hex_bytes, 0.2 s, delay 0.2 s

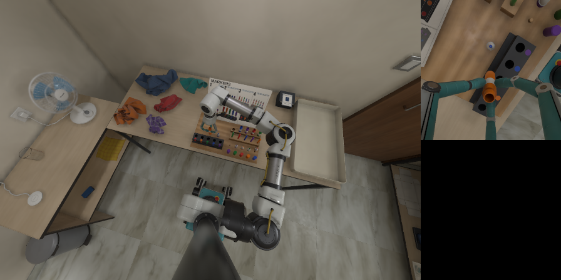R -5 858 403, 1 100 0, -26 0 -97, 16, tips 0 -16 199, 11 6 199, -12 7 199. Base. Camera 999, 0 93 36, 100 0 0

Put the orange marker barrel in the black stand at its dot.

77984B86C800800800FEB800800800800800800800800800800800800
